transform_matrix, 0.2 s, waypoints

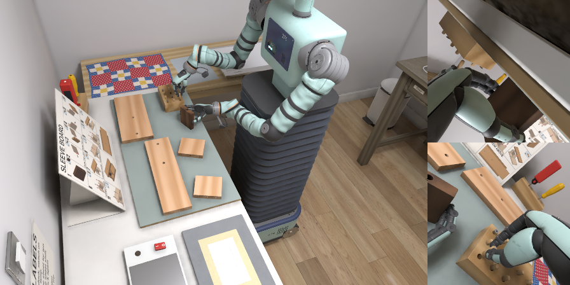R 408 -203 956, 0 -1 -100, 100 -1 0, 0, tips 13 32 104, 14 47 106, 5 37 52. L 409 -83 918, 92 38 -1, -38 92 1, 64, tips 12 2 105, 18 -74 106, 3 -75 106. Base. Camera 746 980 1867, -29 -65 -70, -93 36 5
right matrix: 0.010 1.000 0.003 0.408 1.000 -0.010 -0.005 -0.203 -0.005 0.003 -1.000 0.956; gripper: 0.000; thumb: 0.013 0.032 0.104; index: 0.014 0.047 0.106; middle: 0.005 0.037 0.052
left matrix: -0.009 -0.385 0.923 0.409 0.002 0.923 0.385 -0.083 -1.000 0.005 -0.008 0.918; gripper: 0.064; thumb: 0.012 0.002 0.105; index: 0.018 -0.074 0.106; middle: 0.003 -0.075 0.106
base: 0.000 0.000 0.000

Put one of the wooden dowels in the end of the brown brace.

right matrix: 0.010 1.000 0.002 0.408 1.000 -0.010 -0.006 -0.198 -0.006 0.002 -1.000 0.967; thumb: 0.014 0.041 0.101; index: 0.016 0.037 0.102
left matrix: -0.011 -0.385 0.923 0.409 0.003 0.923 0.385 -0.083 -1.000 0.007 -0.009 0.917; gripper: 0.050; thumb: 0.013 -0.023 0.105; index: 0.018 -0.058 0.105; middle: 0.004 -0.066 0.104
